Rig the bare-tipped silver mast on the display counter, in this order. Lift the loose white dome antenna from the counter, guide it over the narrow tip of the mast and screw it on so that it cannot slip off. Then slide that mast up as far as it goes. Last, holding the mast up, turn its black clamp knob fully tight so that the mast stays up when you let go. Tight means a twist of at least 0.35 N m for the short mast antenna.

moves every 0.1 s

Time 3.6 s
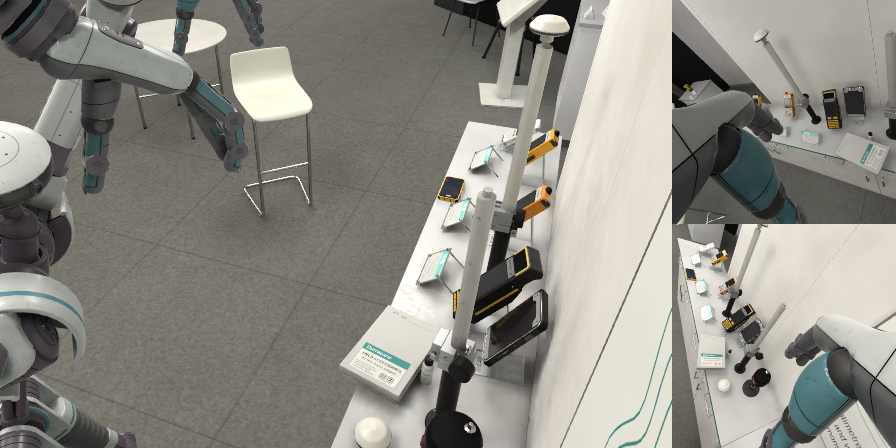C537 R450580374500600500591500541119t521487652i530630654m506630655e368613323 L443587494500600500409500459119t521514652i530370654m506370654e367603557

hold
R503507504498499500500t500503501i500497501m500496500 L504503499498500499500t500497501i500503501m500504500e498500502
R507518511496499499500t500507501i500493501m500493500 L511507497495500497500t500493501i500507501m500507500e495500506
R512532520493498499500t500510501i500490501m500490500 L519513496492499496500t500490501i500510501m500510500e498504510
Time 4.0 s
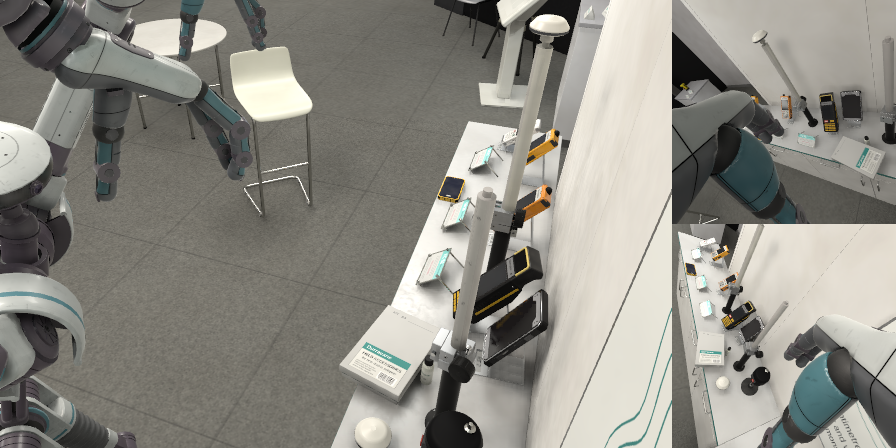C537 R452585377500600496591501542113t521491653i530624655m506625654e369614323 L446588492503600496409501459113t522509653i530376655m506375654e366603558

R516540526490497499500t500505501i500496500m500498500 L525516495490499495500t500489500i500511500m500511500e505511513
R519547529488496499500t500509502i500494501m500495500 L529520494489499494500t500490500i500510500m500511500e511517515
R519548529489496498500t500501500i500499500m500498500 L531520494488499493500t500490500i500510500m500511500
R518547529489496498500t500502500i500497500m500495500 L530519493487498493500t500489500i500510500m500511500
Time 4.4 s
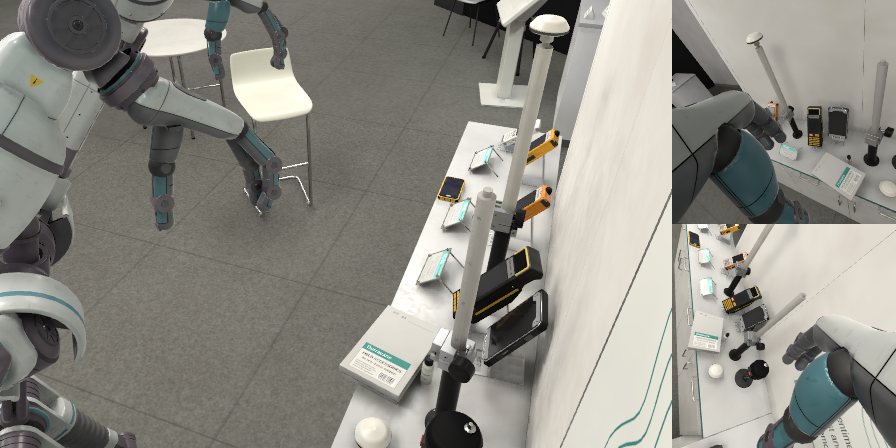C537 R459604388503598480589507546100t522499654i530618655m506620654e372616321 L459596489511597480409502458087t522496653i530389655m506388654e370609563

R517546528489496498500t500499499i500499499 L527519492487499493500t500488500i500511500m500511500
R516547527490496498500t500504500i500498500m500497500 L526519491488499493500t500488500i500511500m500512500
R517548526491496497500t500517501i500490501m500493500 L527520492488499493500t500489500i500511500m500511500e516525515
R519549523492495495500t500500499i500501500m500499500 L529520492488499493500t500497500i500502500m500501500e518527514
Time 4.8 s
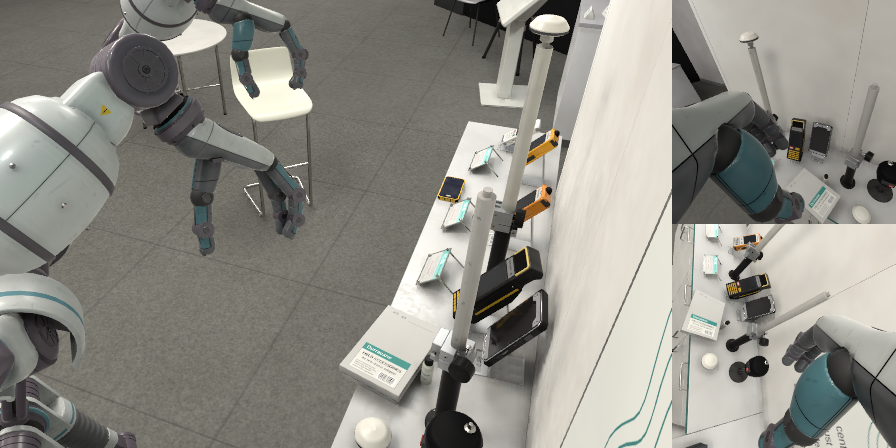C537 R465621397507594467586511549093t522503654i530615655m506616654e376616322 L468603485519592466410503456062t522484653i530401655m506401655e376618569

R522551520494494494500t500496499i500502499m500501500 L530521493488499493500t501485499i500509499m500505499e516527514
R523551515496494492500 L530520492488498493500t500501500i500502500m500502500e512524513
R523551509498494490500 L529522492488498493500t500499500e512524512
R523549504500492487500 L527519490488499493500
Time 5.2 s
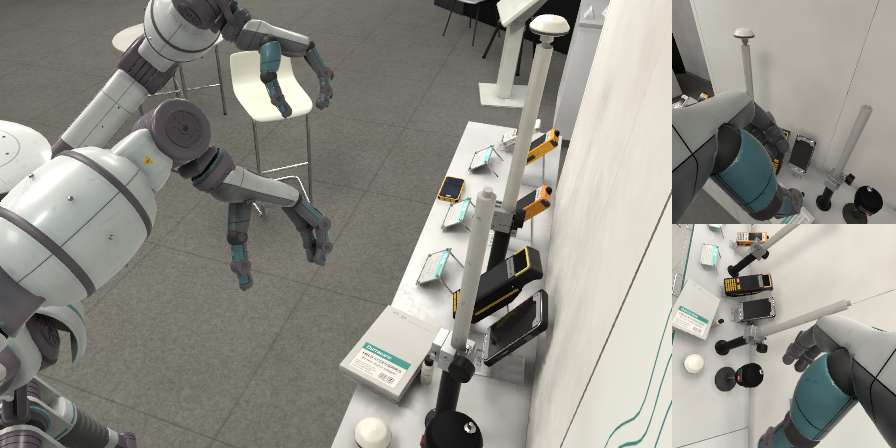C537 R476645404522589461583504556098t521499653i530617654m506617654e382622319 L483612481530581450412504453054t522479653i530405655m506404654e382628574

R524551500503491486500 L527521491488499493500i500499500
R526550498504491485500 L528521490488499493500
R527551497504491484500 L530521491488499493500
R526549498504491485500 L529521492488499494500
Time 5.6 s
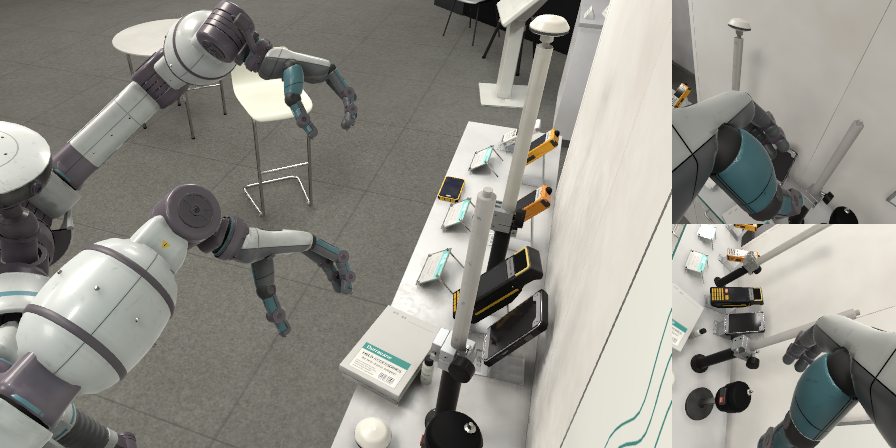C537 R488666404545584469573485566098t521499653i530617654m506617654e389645307 L495620477537569438413504452055t522480653i530405655m506404654e388639577

R522546500503492487500e514566479 L526519493489499494500
R519543502502493489500e502544486 L523518493490499494500
R516546505500493491500e499533490 L523518493489499494500
R514551508498492492500e500526493 L525519493488499493500e512526502
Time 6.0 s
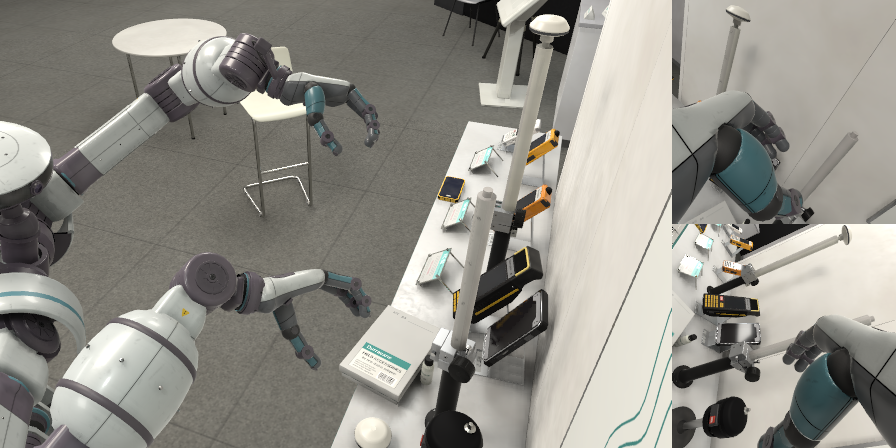C537 R496684406560577477563473573098t521499653i530617654m506617654e393667300 L505627473543555429413503450055t522480653i530405655m506404654e393649578

R514555511496492494500 L529522492488499493500
R513555513495492496500e507509501 L531521491488498493500
R510557516494492500500e517514505 L531524491487498494500
R506554519493493501500e524527505 L530523491487499493500
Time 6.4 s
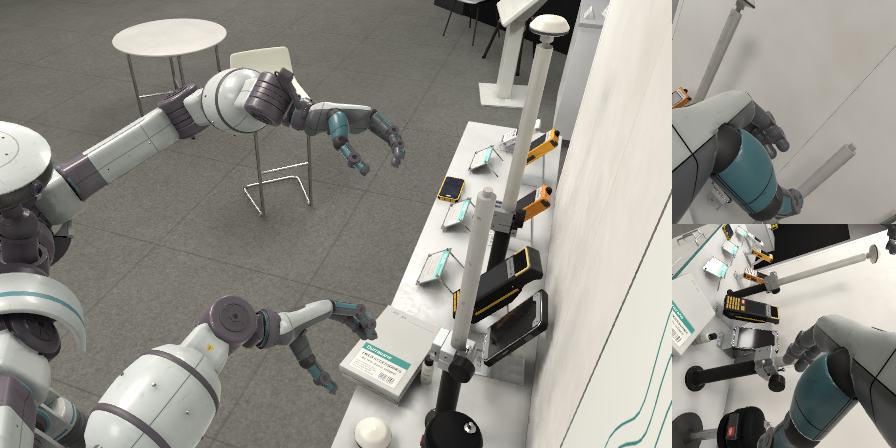C537 R501707412566572479553476582098t521499653i530617654m506617654e397674300 L518635469549538422415502448055t522480653i530405655m506404654e399661578

R504553520492493502500e530543508 L528521491488499493500
R503554520492493502500e530557509 L529522492488498493500
R504553520492493502500e529563512 L530521490488498493500e511525494
R504553521492494502500e526563516 L530522489488499493500e518542484
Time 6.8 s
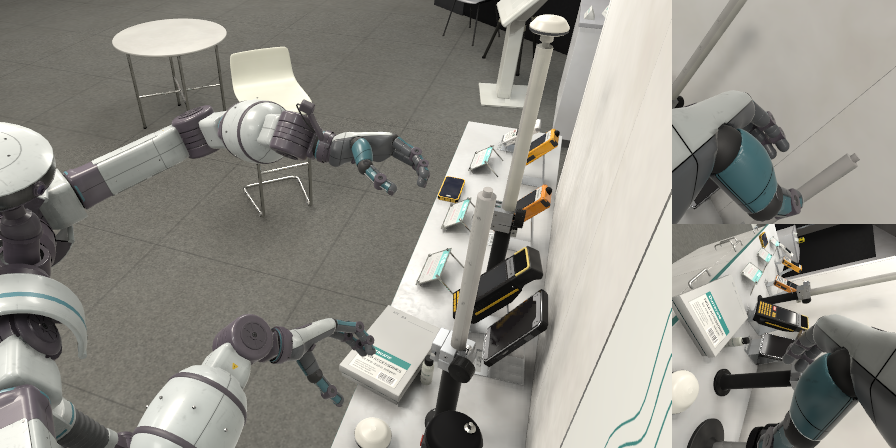C537 R502728420566571477545487588098t521499653i530617654m506617654e409695304 L531643465553520418416502446055t522480653i530405655m506404654e406674574

R503556520492494503500e522561517 L529519489488498493500e520551478
R503557520492494502500 L531525488488498494500e521554473
R503556516493495502500 L530522485489498494500e520544471
R502553514494496501500 L527518481492499495500
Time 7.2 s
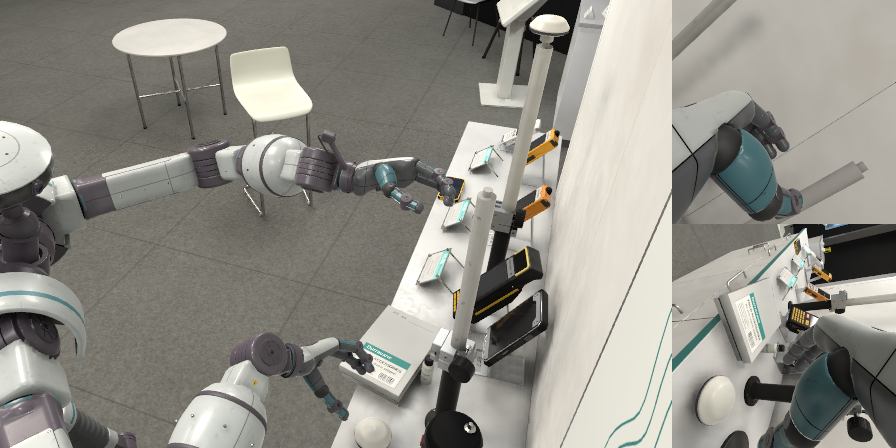C537 R504752428566571474538498593098t521499653i530617654m506617654e417718311 L543651459555503416416500445055t522480653i530405655m506404654e414693564

R500548508497497501500 L522514479495499497500
R500539502 L516508479
R499530499 L510505483
R498522500 L506504488e505501487
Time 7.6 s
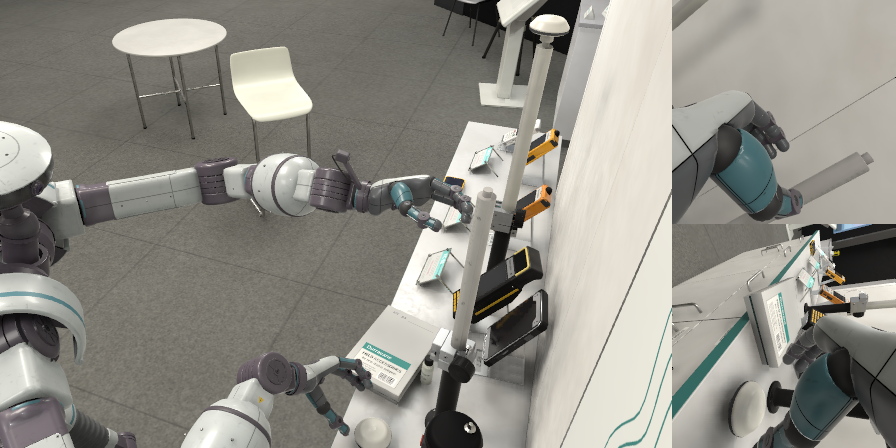C537 R504766429566571474536500593098t521499653i530617654m506617654e416726313 L549654451555500417417500445055t522480653i530405655m506404654e419699553

R499511501
R500503501 L502501500
hold
R500500500 L500500500
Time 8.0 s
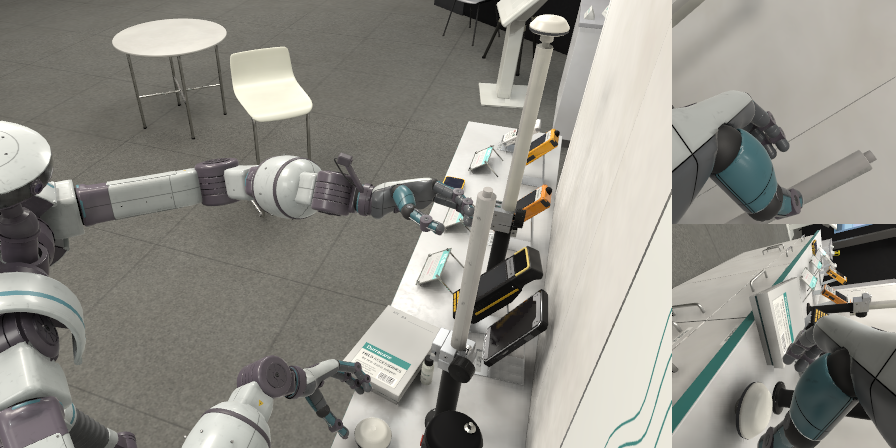C537 R504769429566571474536500593098t521499653i530617654m506617654e416728313 L550655450555500417417500445055t522480653i530405655m506404654e420699552

hold
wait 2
L500500500
hold
hold
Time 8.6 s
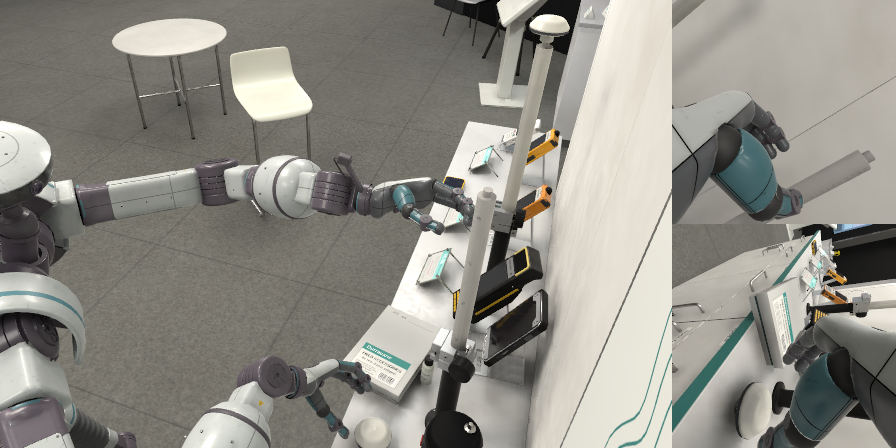C537 R504769429566571475536500593098t521499653i530617654m506617654e416727313 L550654450556500417417500444055t522480653i530405655m506404654e420699552

R505507496
R511514493
R515520490
R517521490
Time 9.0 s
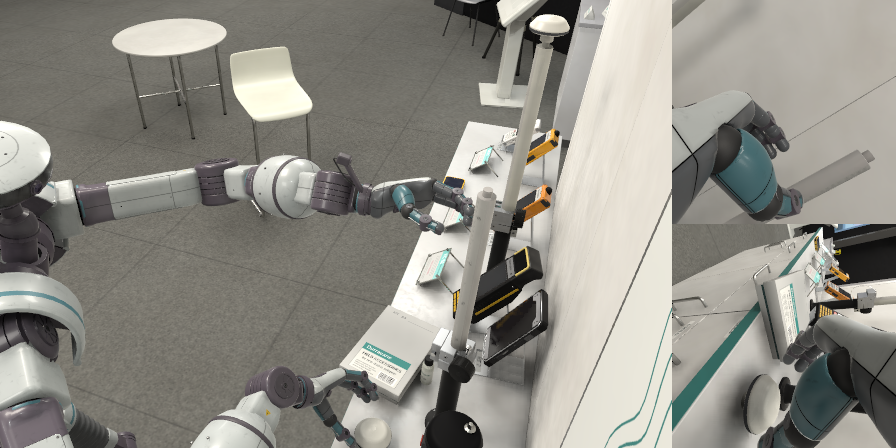C537 R508775426566571474536500593098t521499653i530617654m506617654e415728313 L550654450556500417417500444055t522480653i530405655m506404654e420699552

R517523491
R515522493
R511517495
R508511497
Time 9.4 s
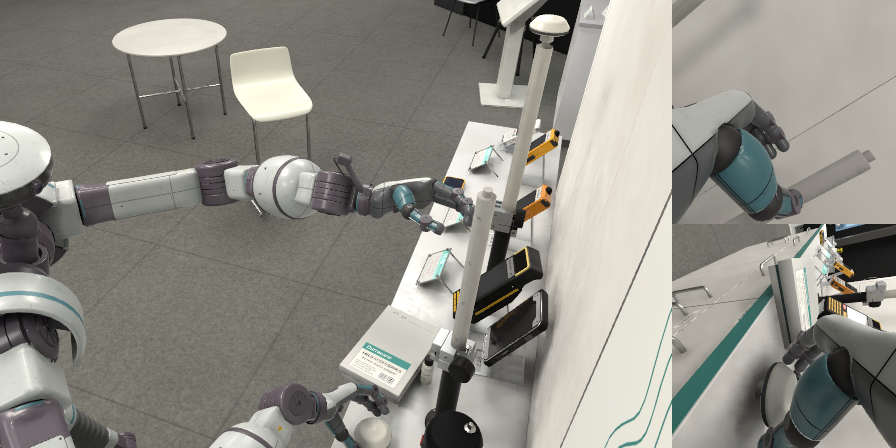C537 R514783423566571475536500593098t521499653i530617654m506617654e415731314 L550654450556500417417500444055t522480653i530405655m506404654e420699552

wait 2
R500500500
hold
Rt500502500i500497500m500498500
Rt500506500i500493500m500495500
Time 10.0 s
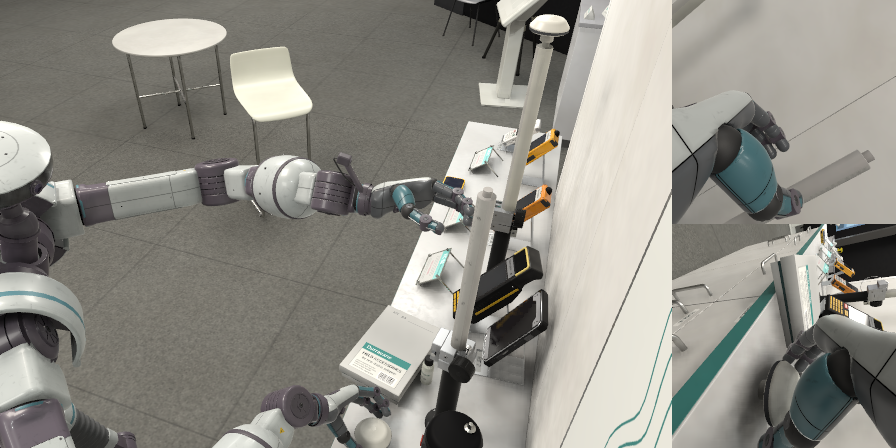C537 R515784423566571475536500593098t521499653i530617654m506617654e415732314 L550654450556500417417500444055t522480653i530405655m506404654e420699552

Rt500509500i500490500m500491500
Rt500511500i500489500m500490500
Rt500511500i500489500m500489500
Rt500511500i500499500m500489500
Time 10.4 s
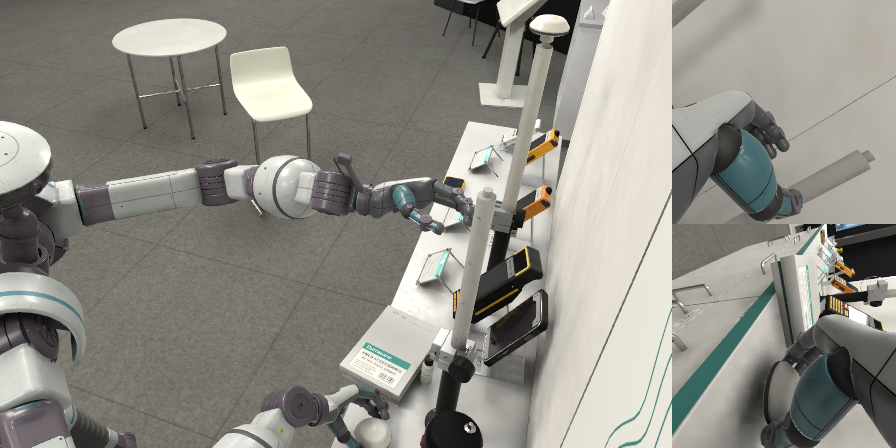C537 R515784423566571475536500593078t522508653i530606654m506606655e415732314 L550654450556500417417500444055t522480653i530405655m506404654e420699552

Rt500502500i500497500m500501500
Rt500507500i500494500m500503499
Rt500511500i500489500m500501499
Rt500512500
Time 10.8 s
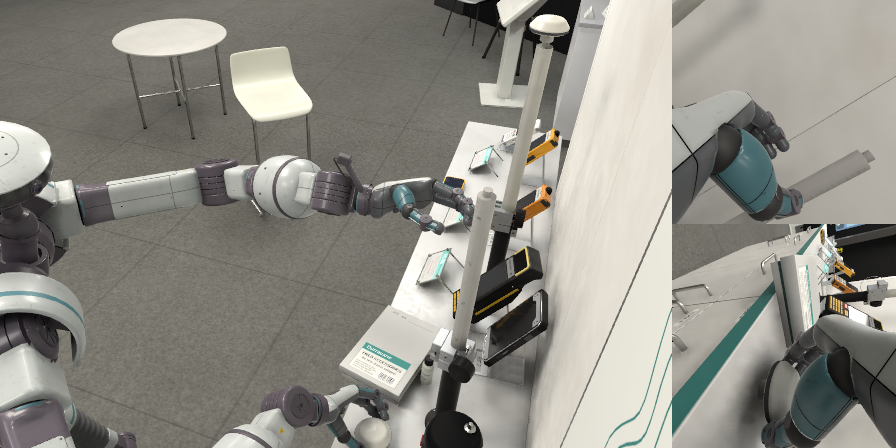C537 R515784423566571475536500593076t521510653i530607654m506605654e415732314 L550654450556500417417500444055t522480653i530405655m506404654e420699552

R500498500t501514500i499488500m500496500
R500492500i499488500
R500482500i499487500
R500465500
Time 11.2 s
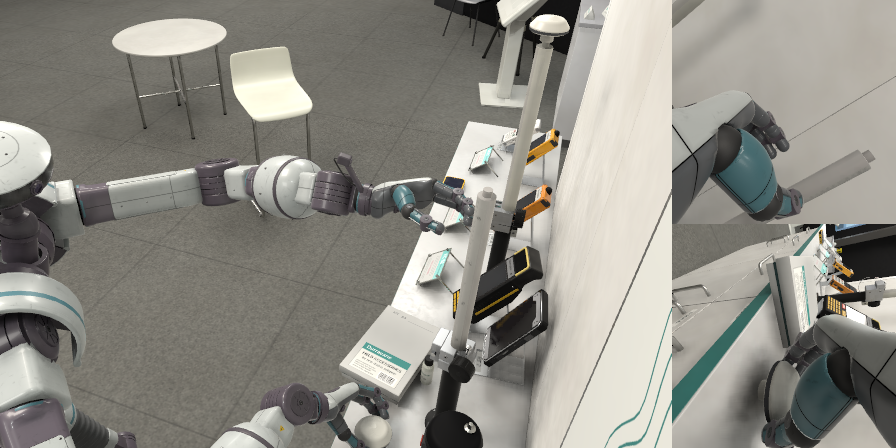C537 R515782423566571475536500593074t521510653i530606654m506603654e415730314 L550654450556500417417500444055t522480653i530405655m506404654e420699552

R499451500
R500444499500499500500
R501444497500498500500
R501445495500497500500
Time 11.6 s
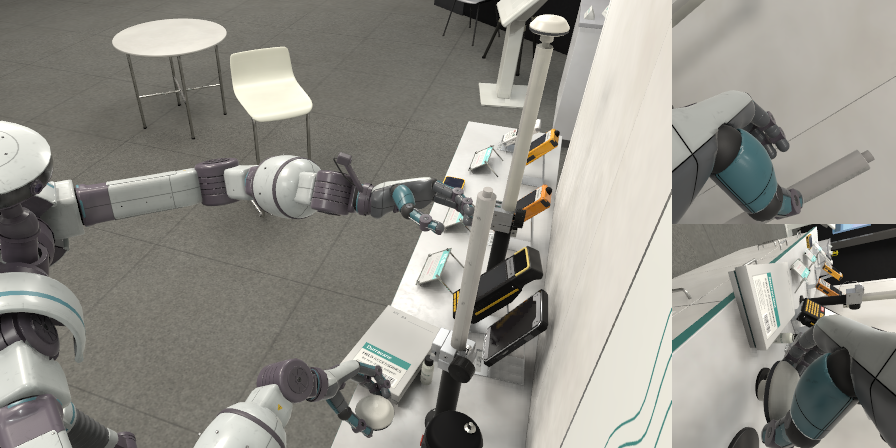C537 R515759423567571476535500594074t522510653i530606655m506602654e417720311 L550654450556500417417500444055t522480653i530405655m506404654e420699552

R502445494500496500500
R503445493500495500500
R503445493500495501500
R503444492500495501500
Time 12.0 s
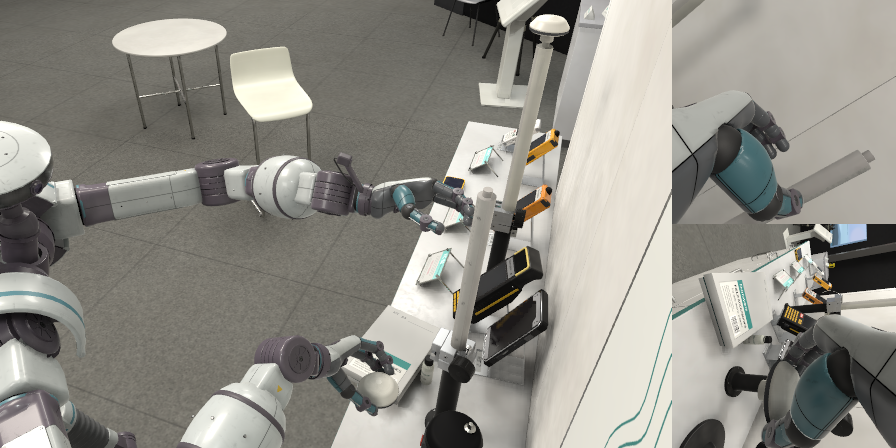C537 R516740420568570479529500596074t522510653i530606655m506602654e416710309 L550654450556500417417500444055t522480653i530405655m506404654e420699552

R503445492500494500500
R503445492500494500500
R503446492500495500500
R503445492500495500500
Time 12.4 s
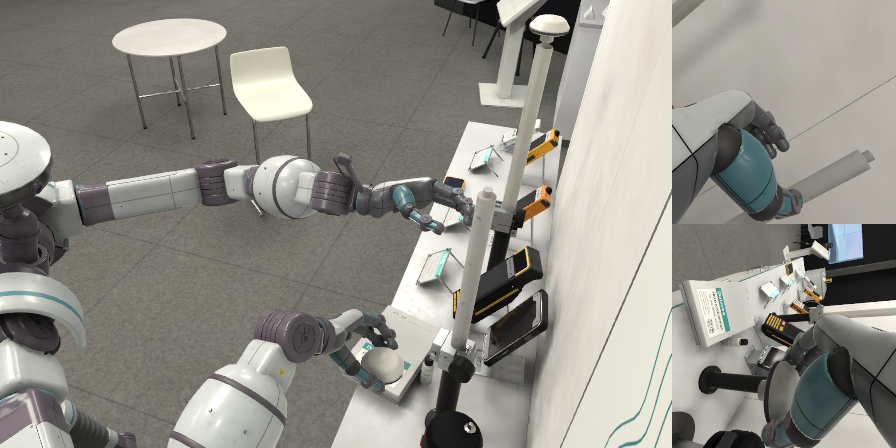C537 R517714417569571486520500598074t522510653i530606655m506602654e417705309 L550654450556500417417500444055t522480653i530405655m506404654e420699552

R503445492500495500500
R504445493500494500500
R505446494500494500500
R506445496500495500500e529504523
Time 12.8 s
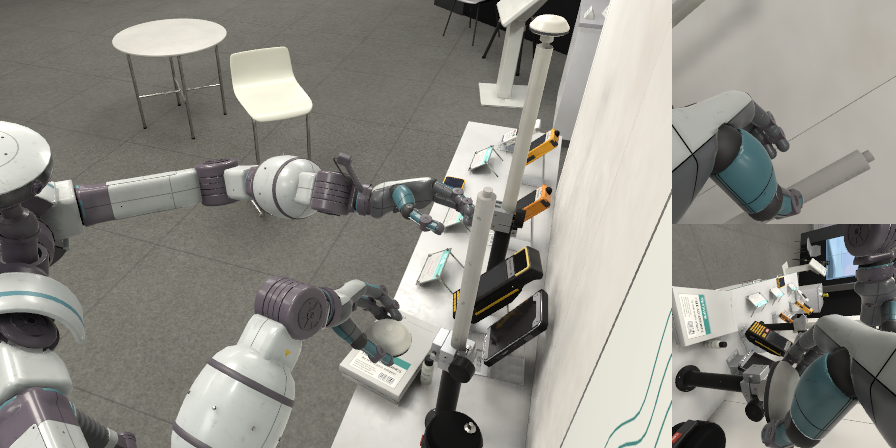C537 R518691414571570492511500599074t522510653i530606655m506602654e424707314 L550654450556500417417500444055t522480653i530405655m506404654e420699552

R507446498500495501500
R508446499500494501500
R510446501500494500500
R511446503500494500500
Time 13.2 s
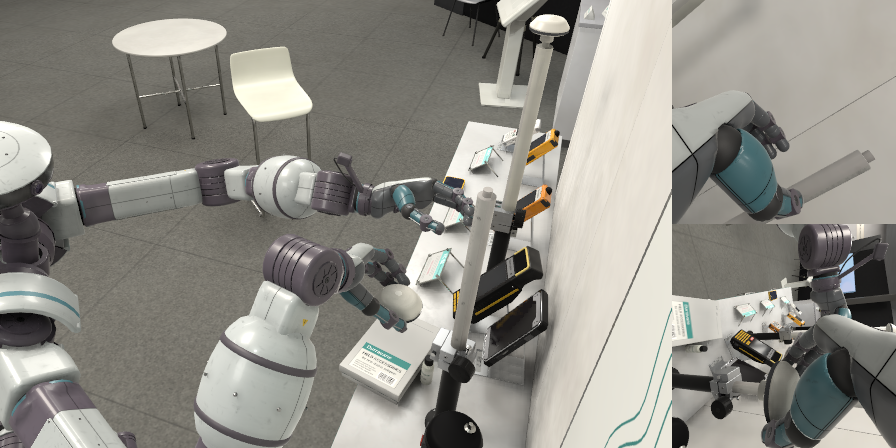C537 R522668414571571499502500600074t522510653i530606655m506602654e438706327 L550654450556500417417500444055t522480653i530405655m506404654e420699552

R512446505500494500500
R513446506500494500500
R514447507499494499500
R514448508499494499500
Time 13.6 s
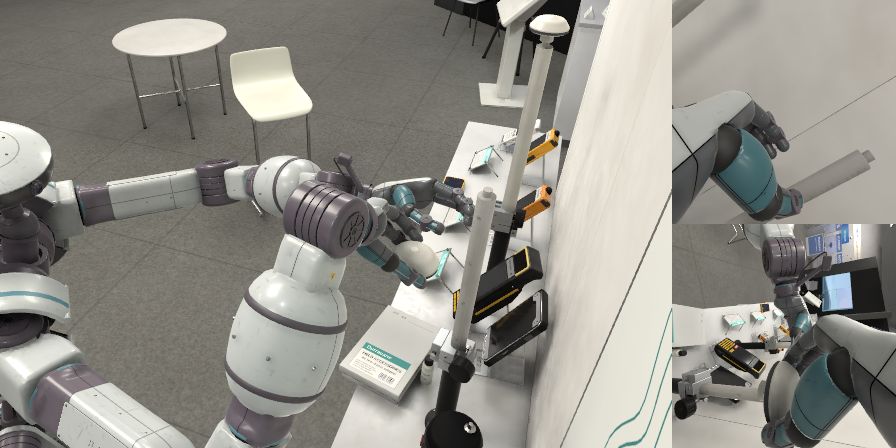C537 R527646416570571506492500600074t522510653i530606655m506602654e452697343 L550654450556500417417500444055t522480653i530405655m506404654e420699552

R514448508500494499500
R515448509500494500500
R517448509500494499500
R521451512500495499500
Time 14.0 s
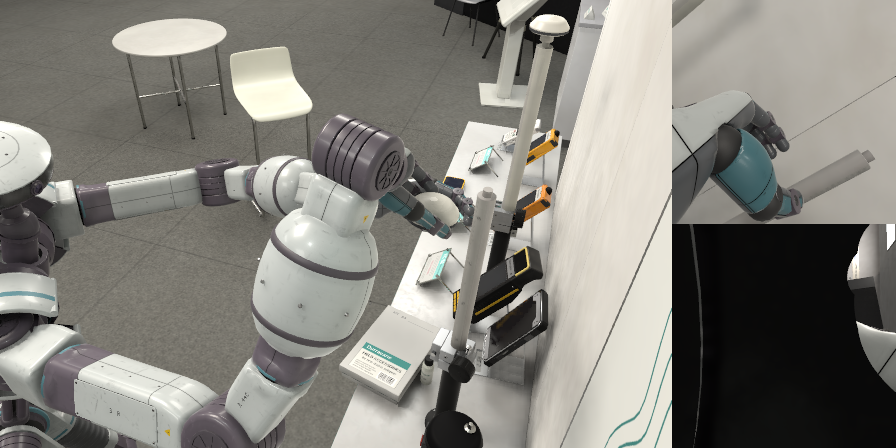C537 R533624420569571513482499598074t522510653i530606655m506602654e460680360 L550654450556500417417500444055t522480653i530405655m506404654e420699552

R525456514500495499500
R533470520499496499500
R540484523
R541498524
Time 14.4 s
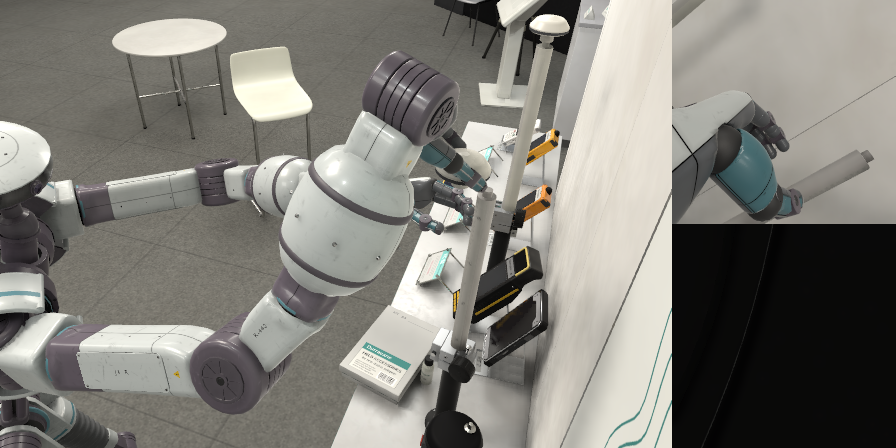C537 R546610428568571518475500597074t522510653i530606655m506602654e463661377 L549654450556500417417500444055t522480653i530405655m506404654e420699552

R536504520e501484522
R528505514
R519504509
R510502505
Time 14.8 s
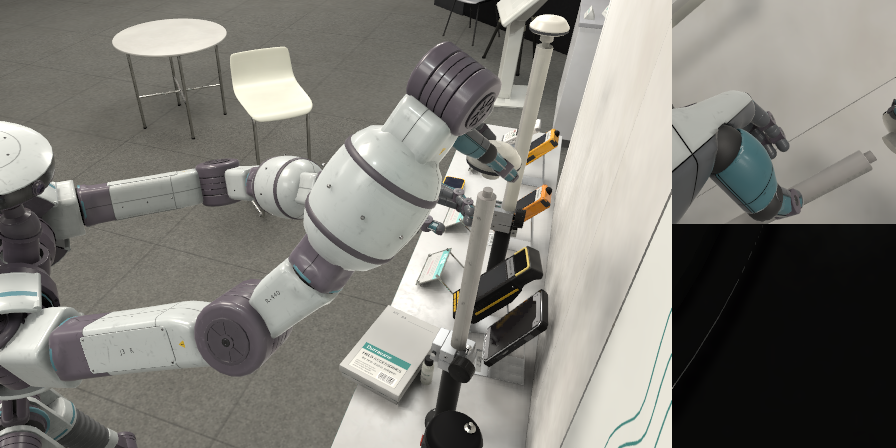C537 R558612434568571517476500597074t522510653i530606655m506602654e463655385 L550654450556500417417500444055t522480653i530405655m506404654e420699552

hold
hold
hold
hold
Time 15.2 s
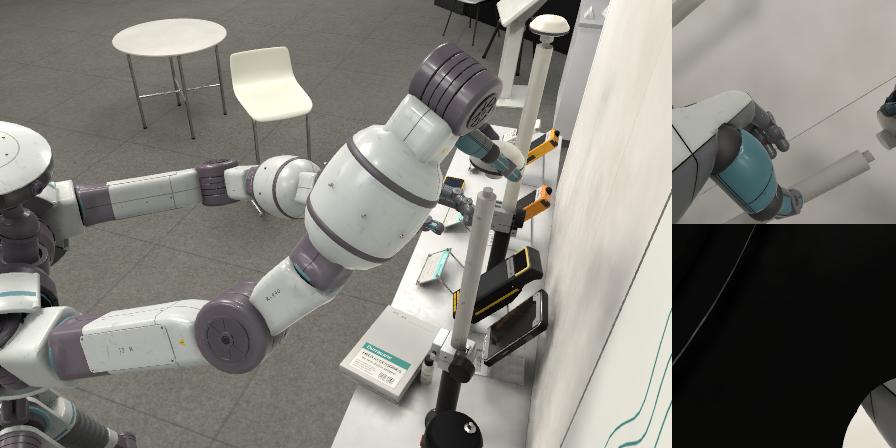C537 R559612435569571516476500597074t522510653i530606655m506602654e463655386 L550654450556500417417500444055t522480653i530405655m506404654e420699552

hold
R497503497 L501499497
R494505495 L503499493
R496507495 L505500488
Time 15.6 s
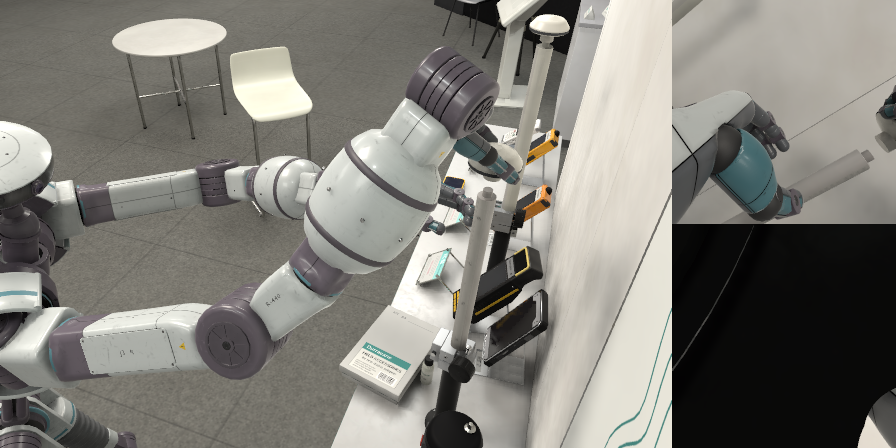C537 R558613434569571516477500597074t522510653i530606655m506602654e463657384 L550654450555500417417500445055t522480653i530405655m506404654e421699550

R499506497 L507500485
R500505500 L507500485e505495486
R500504501 L507500486e505493486
R500502501500507500500t502513499 L507499487e504488488
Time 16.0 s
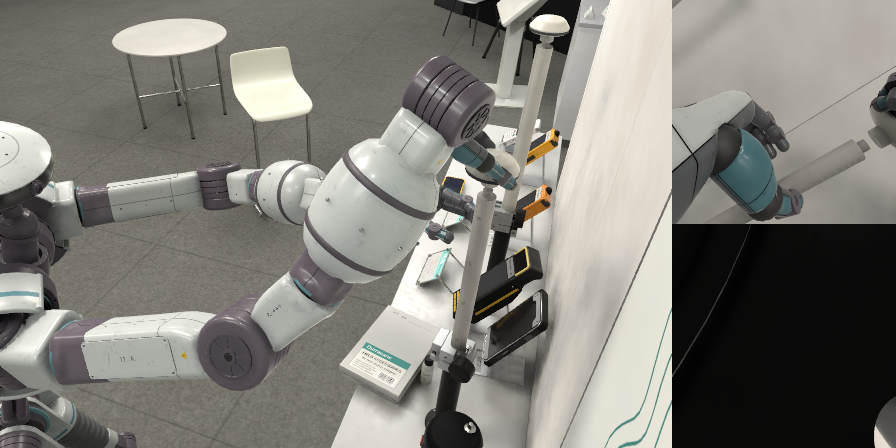C537 R557615433569570516477501597074t521511653i530607655m506602654e464660382 L553654443555500417417500445055t522480653i530405655m506404654e423697545

R500502502501515501500 L507500486e504483490
R501501502501519501500 L507500485e503479491
R501501502500519500500t504513500 L507500486e503478490
R501501502500519500500 L507499487e502478489
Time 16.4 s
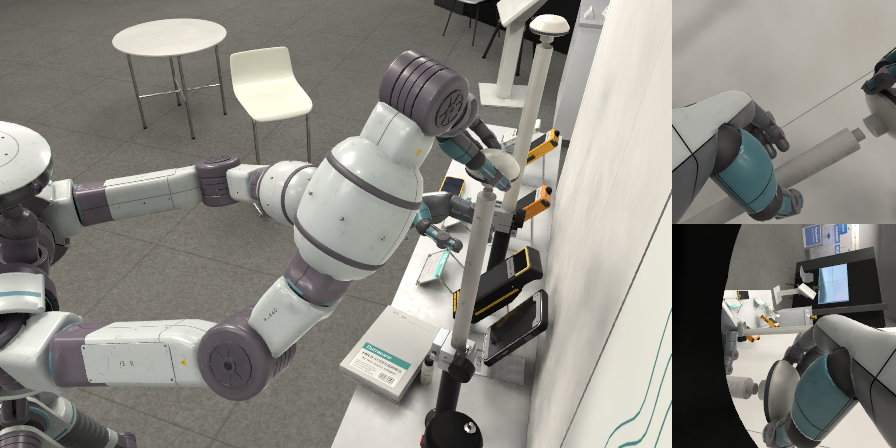C537 R557615434571571500500500600073t521511653i530606655m506602654e464663380 L556654437555499417417500445055t522480653i530405655m506404654e424690540

R501501501500520500500 L507499487e502479488
R501501501500520500500 L507500487501500501500
R502501501500520500500 L506501490
R502501500501519500500 L504500492
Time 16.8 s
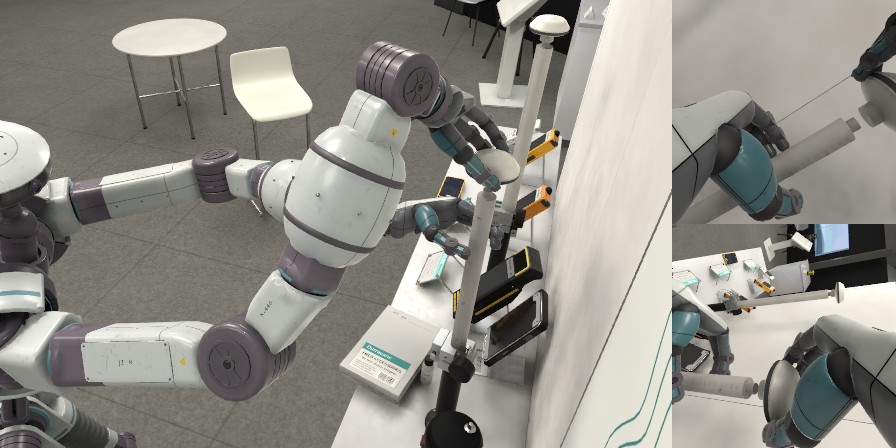C537 R557615434568571482525500597073t521511653i530607655m506602654e464663380 L558654432555500417417500445055t522480653i530405655m506404654e425684536

R502501500501518500500 L503500493
R502501499500512500500
hold
L501500499
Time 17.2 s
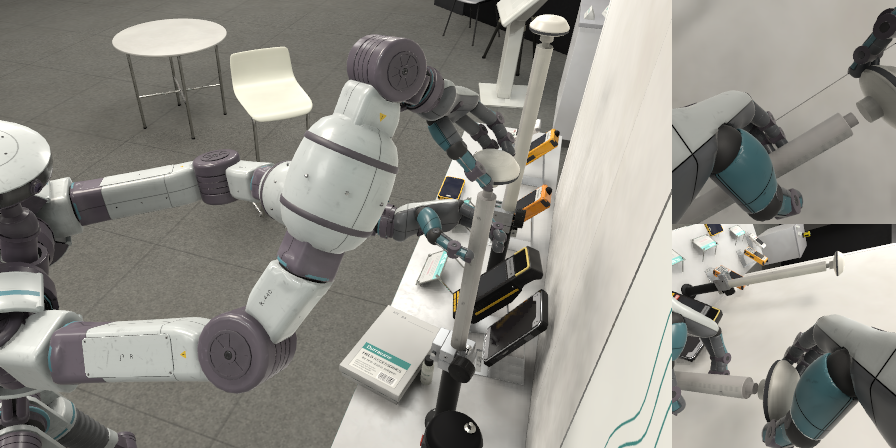C537 R557615434563571469544500590073t521511653i530607655m506602654e464662381 L559654431555500417417500445055t522480653i530405655m506404654e425684534

R501501497
hold
hold
hold
L501501499
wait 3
Rt502506500i499494500m500499500 Lt500497500i500504500m500504500
Rt500499500i500499500m500499500 Lt500495500i500505500m500505500
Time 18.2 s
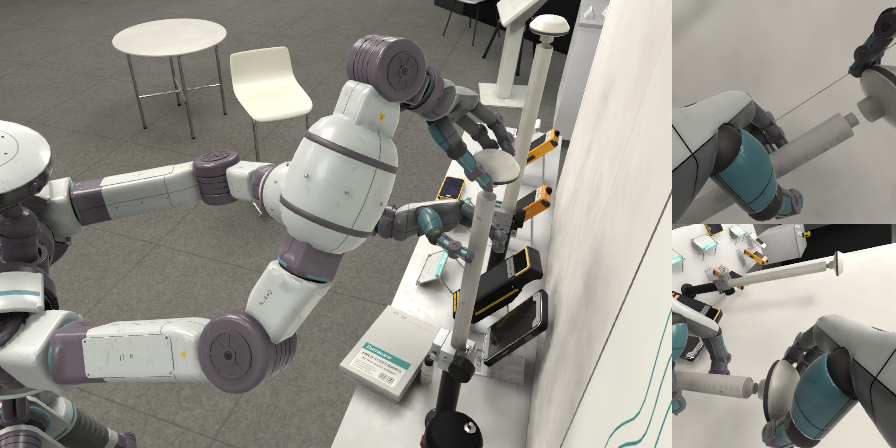C537 R557615434563571469544500590074t521511653i530607655m506602654e464662381 L559654431555500417417500445054t522479653i530405655m506405654e425684533

Ri500501500m500501500 Li500505500m500505500
Rt500499500m500501500 Lt500496500i500506500m500505500
Rt500499500i499500500m500501500 Lt499496500i500506500m500505500
Rt500498500i500501500m500501500 Li500506500m500505500
